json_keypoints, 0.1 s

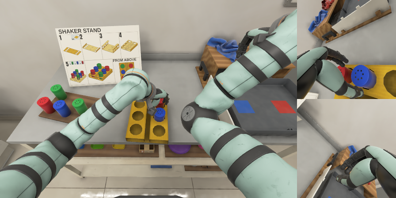R 514 -292 1133, 14 -1 -99, 99 -5 14, 12, tips 13 27 104, 17 52 106, 3 52 105. L 479 -44 927, 0 0 -100, -66 75 0, 63, tips 13 -1 104, 17 -78 106, 3 -77 106. Base. Head 0 42. Camera 141 -1 1368, 65 0 -76, 0 -100 0
{"right": {"points": [497.3, -290.6, 1251.5, 497.5, -291.1, 1130.4, 529.6, -292.9, 1134.8], "thumb": [13.0, 26.8, 104.2], "index": [17.4, 52.1, 105.6], "middle": [3.2, 51.6, 105.2]}, "left": {"points": [478.8, -43.2, 1046.5, 451.4, -12.4, 926.4, 506.3, -75.1, 926.7], "thumb": [12.6, -1.4, 104.5], "index": [17.4, -77.7, 105.9], "middle": [3.3, -77.0, 105.7]}, "base": [0.0, 0.0, 0.000], "head": [-0.001, 0.733]}

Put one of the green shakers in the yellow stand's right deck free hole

{"right": {"points": [497.3, -290.8, 1251.3, 497.3, -291.4, 1130.2, 529.6, -293.2, 1134.6], "thumb": [13.0, 26.2, 104.0], "index": [17.4, 52.1, 104.8], "middle": [3.1, 52.1, 105.1]}, "left": {"points": [486.8, 1.2, 1063.4, 456.6, 30.0, 943.4, 516.7, -27.3, 943.3], "index": [17.8, -78.4, 105.8], "middle": [3.3, -77.2, 105.8]}, "base": [-0.1, 0.0, 0.000]}
